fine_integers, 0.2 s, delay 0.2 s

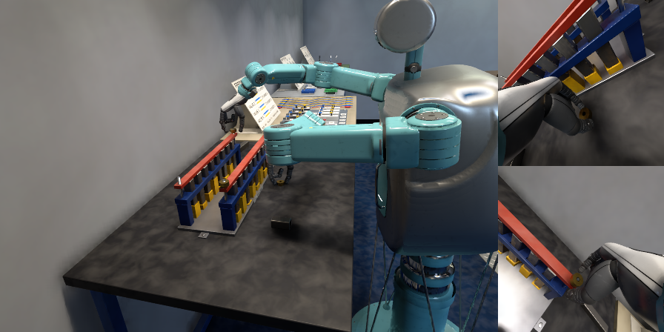R 672 -195 158, -1 0 -100, 99 11 -1, 26, tips 15 18 125, 16 75 126, 7 43 69. L 465 -60 16, 0 0 -100, -94 -33 0, 13, tips 16 -27 124, 15 -66 125, 7 -43 74. Base. Camera 229 898 502, 31 -87 -39, -95 -30 -8
67246,-19455,15844,-20976,-23333,79,2636,1498,1788,12483,1565,7518,12561,661,4330,6904,46462,-6032,1630,25615,-18150,-3,1317,1553,-2653,12437,1546,-6612,12526,669,-4328,7416,0,0,0

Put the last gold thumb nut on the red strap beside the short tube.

67293,-19456,15796,-20972,-23332,81,2753,1507,1638,12480,1568,7612,12558,661,4330,7404,46479,-6013,1614,25610,-18150,-6,0,1553,-3639,12160,1635,-5595,12257,669,-4330,7218,6,26,2
